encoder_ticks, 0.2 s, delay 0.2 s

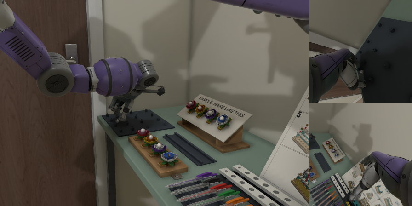R joints 88 44 -38 115 64 -102 35, 493 -163 372, 0 0 -100, 95 30 0, 96, tips 15 -12 123, 21 106 124, 4 106 125, -13 107 122. L joints 53 20 -14 61 -17 -108 70, 464 407 11, -42 4 -91, -10 -100 0, 11, tips 18 -28 106, 18 -65 107, 6 -44 74, -10 -40 66. Torso joints 481. Base. Camera 83 -458 339, 51 82 -27, 85 -53 1
3055,2543,1621,3355,2778,892,2443,96,15,-12,123,21,106,124,4,106,125,-13,107,122,2650,2277,1889,2741,1860,818,2850,11,18,-28,106,18,-65,107,6,-44,74,-10,-40,66,481,0,0,2048

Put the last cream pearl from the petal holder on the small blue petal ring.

3055,2543,1621,3355,2778,892,2443,96,15,-12,123,21,106,124,4,106,125,-13,107,122,2640,2275,1890,2736,1860,830,2857,12,18,-28,106,18,-65,107,6,-44,74,-10,-40,66,481,0,0,2048
